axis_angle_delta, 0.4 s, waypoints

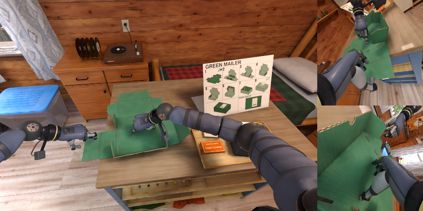R 560 -28 11, 39 -2 -92, 3 100 -1, 76, tips 15 -15 121, 15 108 123, 6 44 74, -10 41 66, -21 39 59. L 521 234 31, 5 -12 -99, -25 96 -13, 30, tips 16 -16 107, 16 -78 108, 6 -44 74, -10 -40 66, -21 -39 59. Base. Head -12 46. Camera 122 -18 632, 68 -15 -72, -22 -98 0

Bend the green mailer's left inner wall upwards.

right position: 0.0 -0.2 -2.1; rotation: -0.64 0.75 0.15 1.5; gripper: 6.1; thumb: 0.4 0.7 0.2; index: 0.6 -0.1 0.0; middle: -0.1 0.0 0.0; ring: 0.0 0.0 0.0; little: 0.1 0.0 0.0
left position: -2.0 1.4 -2.2; rotation: 0.78 0.47 -0.41 2.6; gripper: 3.0; thumb: 0.0 0.1 0.0; index: 0.1 0.0 0.0; middle: 0.0 0.0 0.0; ring: 0.0 -0.1 -0.1; little: 0.0 0.0 -0.1
base: 0.0 0.0 0.0
